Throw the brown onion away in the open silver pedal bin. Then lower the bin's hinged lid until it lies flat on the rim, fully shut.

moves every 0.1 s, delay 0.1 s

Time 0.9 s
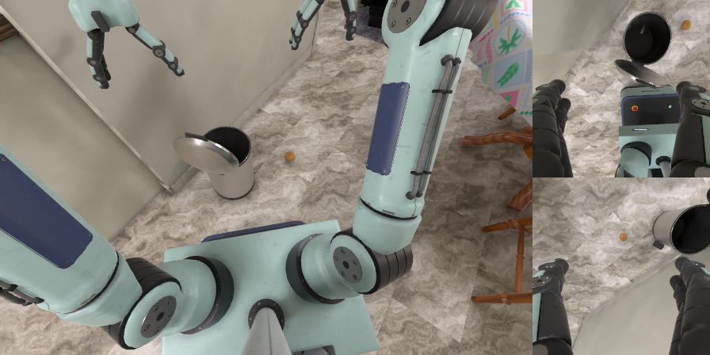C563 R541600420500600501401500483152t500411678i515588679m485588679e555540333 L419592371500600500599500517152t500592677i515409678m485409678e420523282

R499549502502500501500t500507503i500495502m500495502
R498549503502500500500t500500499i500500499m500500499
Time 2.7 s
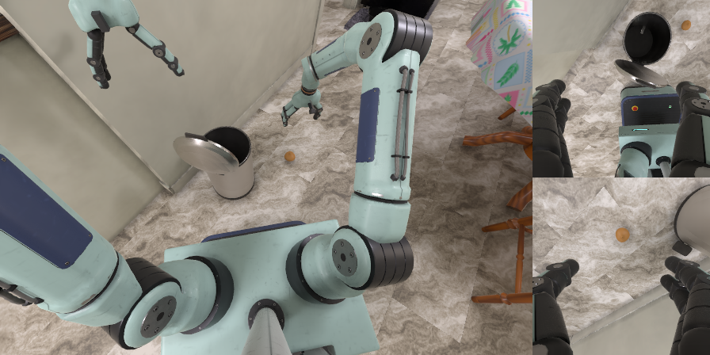C563 R538693425498599512401500483125t500426677i515573679m485573679e558563352 L419592371500600500599500517152t500592677i515409678m485409678e420523282

R500549503503500500500t500512501i500492501m500492501
R500550502t500501500i500497500m500497500
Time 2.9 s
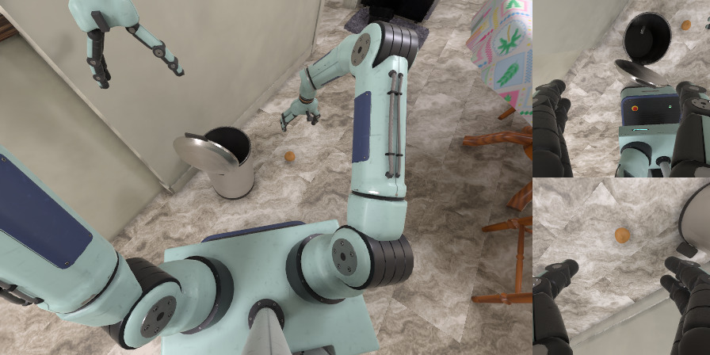C563 R538704425498599513401500483123t500427677i515572678m485572678e557570355 L419592371500600500599500517152t500592677i515409678m485409678e420523282

R499551502502500501500t500501499i500497499m500497499
R498552503503500501500t500501500i500498500m500498500
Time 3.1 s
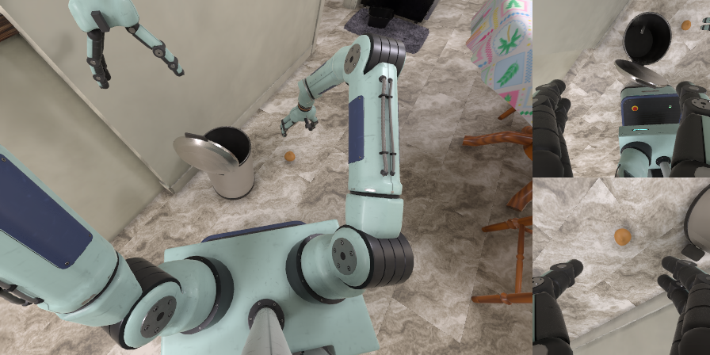C563 R538711426498599514401500483113t500432678i515568679m485568679e556577359 L419592371500600500599500517152t500592677i515409678m485409678e420523282

R499552504503500500500t500512501i500492501m500492501
R499550504503500500500t500500499i500499500m500498500
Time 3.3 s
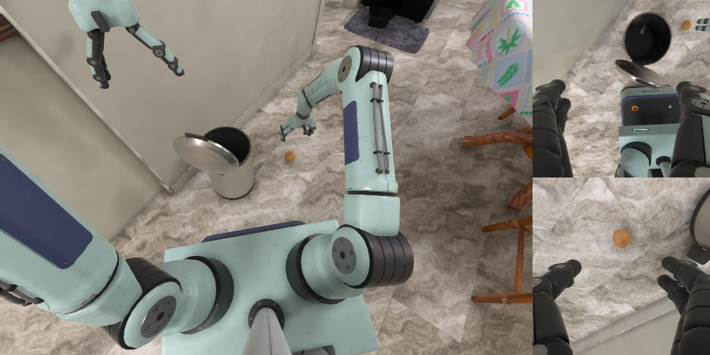C563 R537725426497599516401499483113t500431677i515567678m485567678e555585362 L419592371500600500599500517152t500592677i515409678m485409678e420523282

R499549503t500500499i500499499m500499499
R499549502502499500500t500500499i500499500m500499500
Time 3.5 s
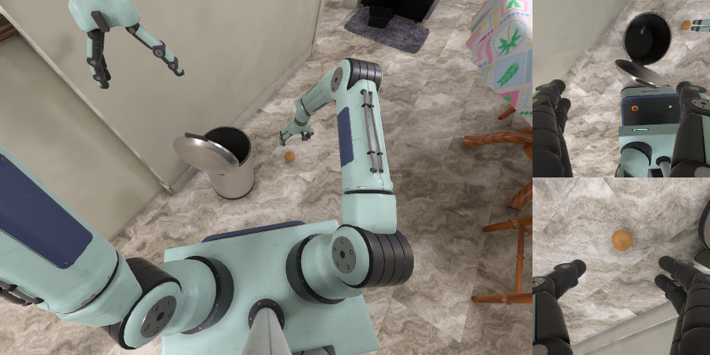C563 R537736427497599517401500483106t500435677i515564679m485564679e554594364 L419592371500600500599500517152t500592677i515409678m485409678e420523282

R499547501503499500500t500508500i500494500m500494500
R499540501t500501500i500499500m500499500
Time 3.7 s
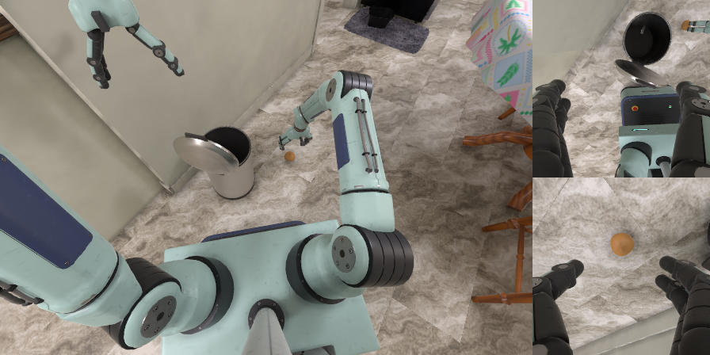C563 R537746427497598518402500482107t500435677i515564678m485564678e553603366 L419592371500600500599500517152t500592677i515409678m485409678e420523282

R499532502t500501500i500499500m500499500
R499526503502500500500t500497500i500502500m500502500
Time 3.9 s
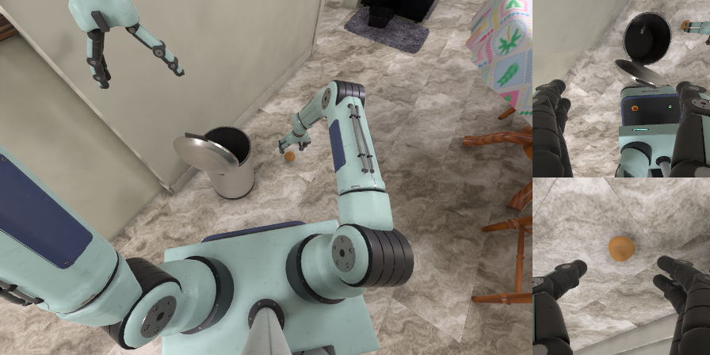C563 R536754428497598519402500482101t500438677i515562678m485561678e552611366 L419592371500600500599500517152t500592677i515409678m485409678e420523282

R499519502
R500513501
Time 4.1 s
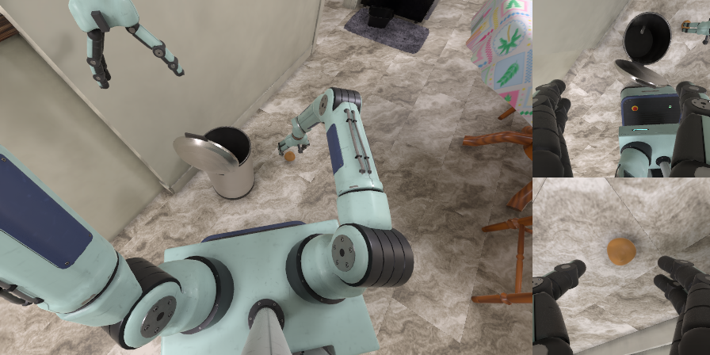C563 R536759428497598520402500482103t500436677i515562678m485562678e551617366 L419592371500600500599500517152t500592677i515409678m485409678e420523282

R500507501
hold
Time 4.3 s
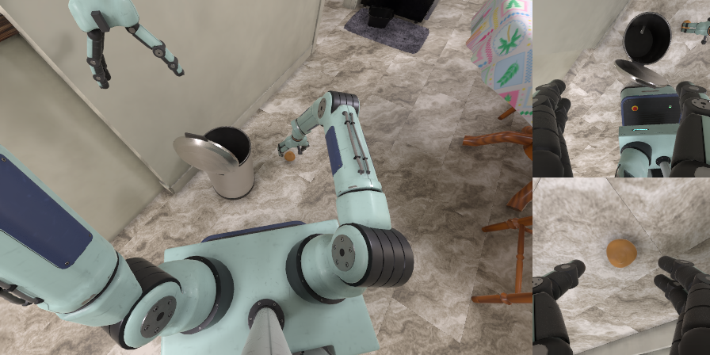C563 R536762429497598520402500482104t500436677i515563678m485562678e551619366 L419592371500600500599500517152t500592677i515409678m485409678e420523282

hold
R500501500t500501500i500499500
R500503501
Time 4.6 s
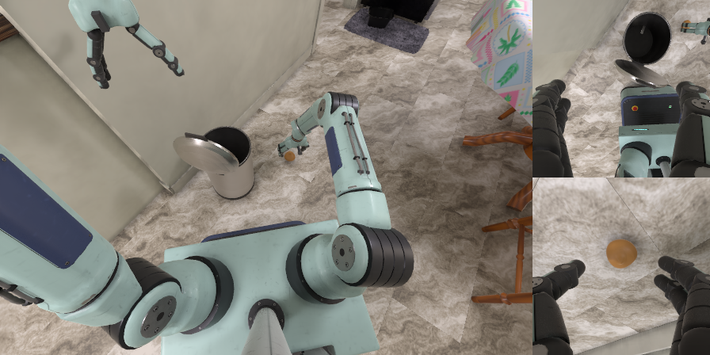C563 R536762429497598520402500482105t500436677i515563678m485562678e551620366 L419592371500600500599500517152t500592677i515409678m485409678e420523282

R499507501m500499500
R499511502t500503500
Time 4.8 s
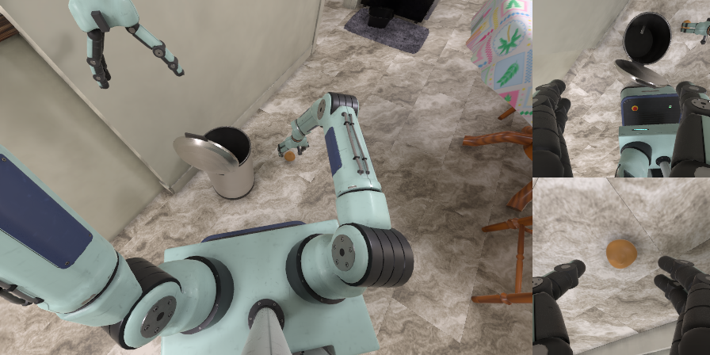C563 R536763429497598520402500482104t500436677i515562678m485562678e551621366 L419592371500600500599500517152t500592677i515409678m485409678e420523282

R500515503t500506500i500497500m500497500
R500521504t500502500i500498500m500498500
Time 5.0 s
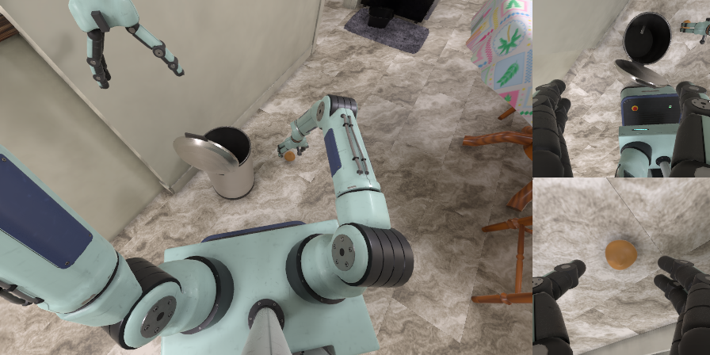C563 R536765429497598520402500482103t500437677i515562678m485562678e551624366 L419592371500600500599500517152t500592677i515409678m485409678e420523282

R499526506t500503500i500497500m500497500
R498528506t500498500i500499500m500499500
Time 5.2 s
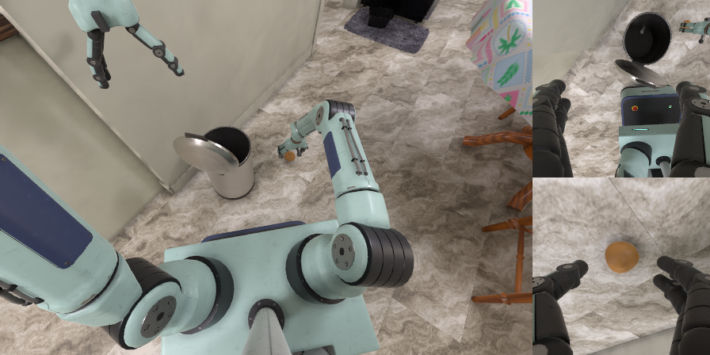C563 R536769430497598520402500482098t500440677i515561678m485561678e551629366 L419592371500600500599500517152t500592677i515409678m485409678e420523282

R499527507t500499500i500499500m500499500
R499523506t500506500i500494500m500494500
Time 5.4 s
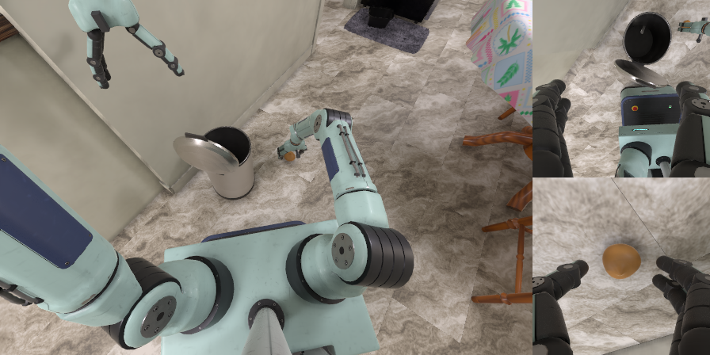C563 R536775431497598520402500483097t500440677i515560678m485560678e550637364 L419592371500600500599500517152t500592677i515409678m485409678e420523282

R500519504t500501500i500498500m500498500
R500513503t500505500i500496500m500496500
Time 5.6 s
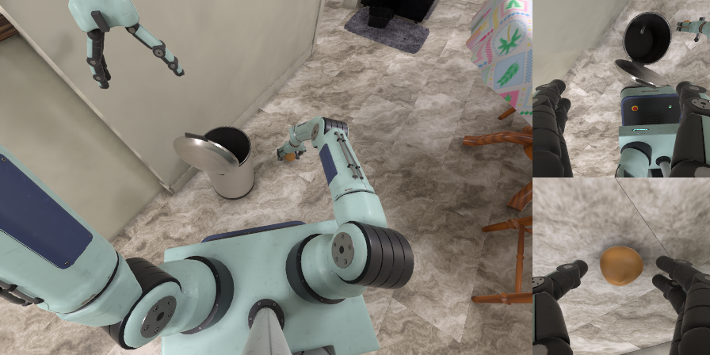C563 R535780432497598520402500483096t500440677i515559678m485559678e550645362 L419592371500600500599500517152t500592677i515409678m485409678e420523282

R500509502t500498500i500501500m500502500
R500504501
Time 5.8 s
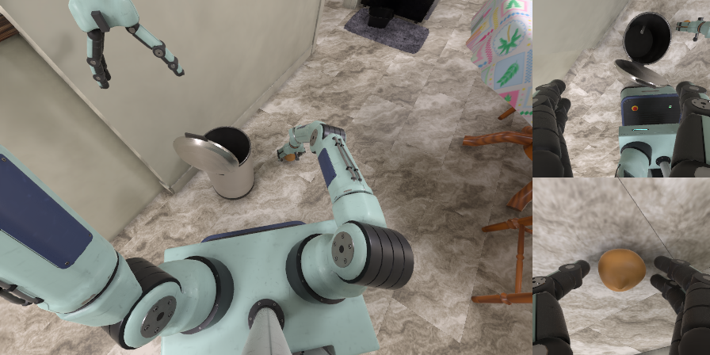C563 R535783433497598520402500482091t500443677i515557678m485556678e550649360 L419592371500600500599500517152t500592677i515409678m485409678e420523282

Rm500502500
hold
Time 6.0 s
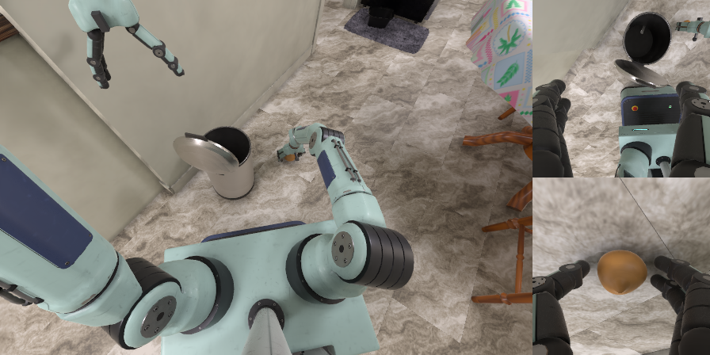C563 R535784433497598520402500482092t500442677i515557678m485557678e549651360 L419592371500600500599500517152t500592677i515409678m485409678e420523282

Rt500501500i500499500m500499500
R500500500t500505500i500495500m500495500
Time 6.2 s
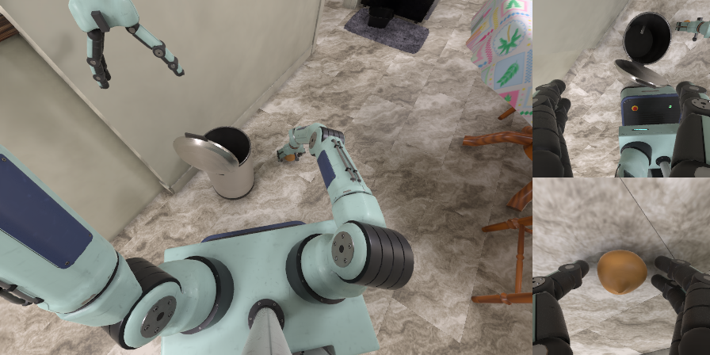C563 R535784433497598520402500482094t500441677i515557678m485558678e549651360 L419592371500600500599500517152t500592677i515409678m485409678e420523282

Rt500508500i500492500m500492500
Rt500511500i500489500m500489500
Rt500510500i500488500m500488500
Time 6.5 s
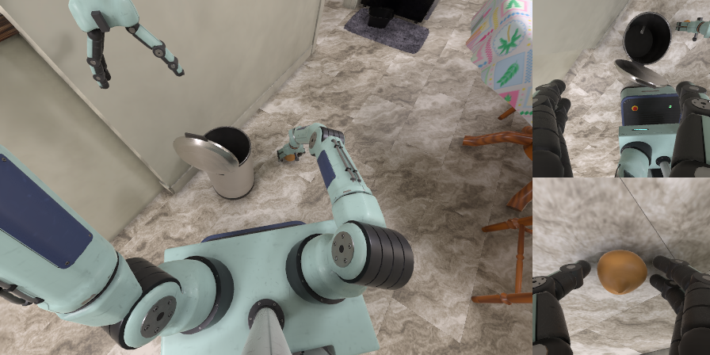C563 R535784433497598520402500482086t500445677i515553678m485554678e549651360 L419592371500600500599500517152t500592677i515409678m485409678e420523282

Rt500510500i500489500m500489500
Rt500504499i500496499m500496499
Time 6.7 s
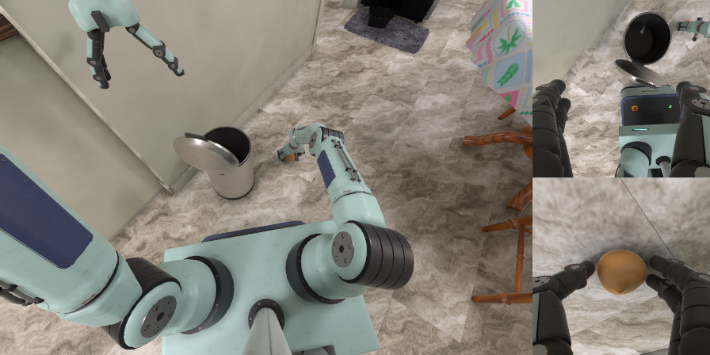C563 R535784433497598521402500482072t500452677i515547678m485547678e549651360 L419592371500600500599500517152t500592677i515409678m485409678e420523282

Rt500501500i500499500m500499500
Rt500502500i500498500m500498500
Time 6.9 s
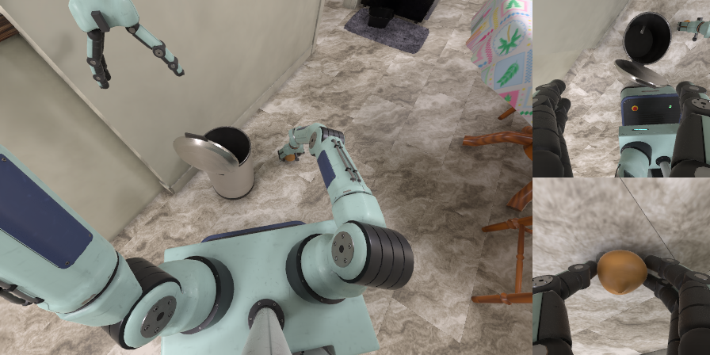C563 R535784433497598520402500482063t500456677i515542678m485542678e549651360 L419592371500600500599500517152t500592677i515409678m485409678e420523282

Rt500506500i500495500m500495500
Rt500513498i500490499m500490499
Rt500501500i500499500m500499500
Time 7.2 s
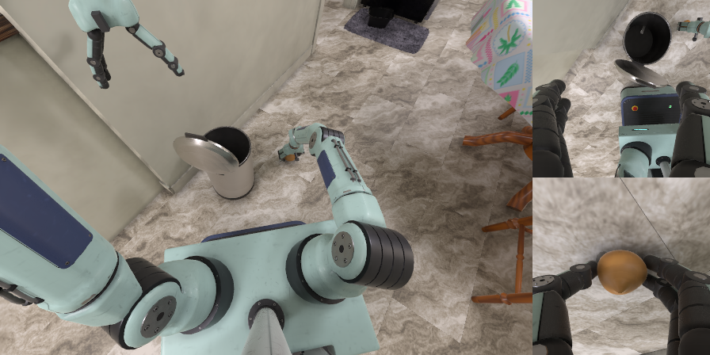C563 R535784433497598520402500482058t500459677i515539678m485540678e549651360 L419592371500600500599500517152t500592677i515409678m485409678e420523282

Ri500501500
Rt500498500
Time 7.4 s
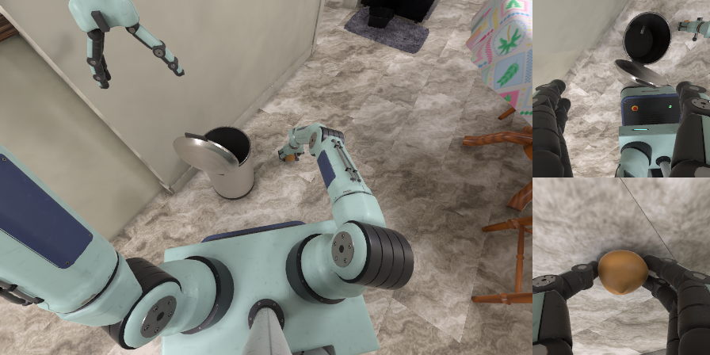C563 R535784433497598520402500482056t500460677i515539678m485538678e549651360 L419592371500600500599500517152t500592677i515409678m485409678e420523282

Rt500499500
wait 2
Rt500504500i500496500m500496500
Rt500507500i500493500m500495500
Rt500506500i500499500m500495500
Rt500503499i500497499m500498499
Rt500511497i500491498m500492498
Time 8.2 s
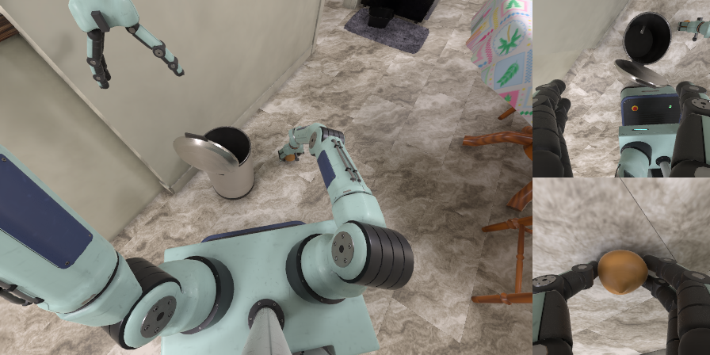C563 R535784433497598521402500482055t500461677i515539679m485537678e549651360 L419592371500600500599500517152t500592677i515409678m485409678e420523282

Rt500518495i500485497m500486497
Rt500520494i500484496m500485496
Rt500520495i500483497m500484497
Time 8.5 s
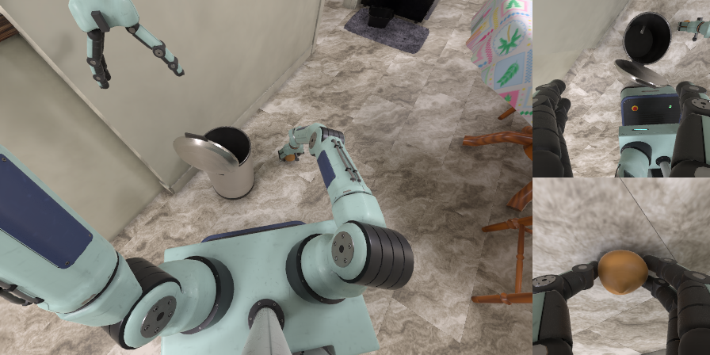C563 R535784433497598520402500482053t500462676i515538678m485536678e549651360 L419592371500600500599500517152t500592677i515409678m485409678e420523282

Rt500520495
hold
Ri500483496
